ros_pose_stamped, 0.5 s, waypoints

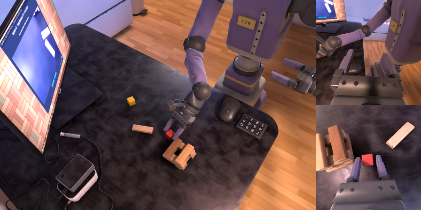R 517 -48 763, 73 -17 -66, -22 -98 0, 35. L 241 160 967, -12 -99 -7, -99 12 -1, 68. Camera 861 208 1459, -46 -42 -78, -62 78 -5
right_pose: {position: {x: 0.5166, y: -0.0479, z: 0.7630}, orientation: {x: 0.907, y: -0.099, z: 0.407, w: 0.047}}
right_gripper: {position: 0.0350}
left_pose: {position: {x: 0.2414, y: 0.1596, z: 0.9673}, orientation: {x: 0.483, y: -0.548, z: 0.454, w: 0.510}}
left_gripper: {position: 0.0680}

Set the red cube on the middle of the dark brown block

right_pose: {position: {x: 0.5199, y: -0.0488, z: 0.7600}, orientation: {x: 0.907, y: -0.099, z: 0.407, w: 0.046}}
right_gripper: {position: 0.0000}
left_pose: {position: {x: 0.2412, y: 0.1594, z: 0.9673}, orientation: {x: 0.483, y: -0.549, z: 0.454, w: 0.509}}
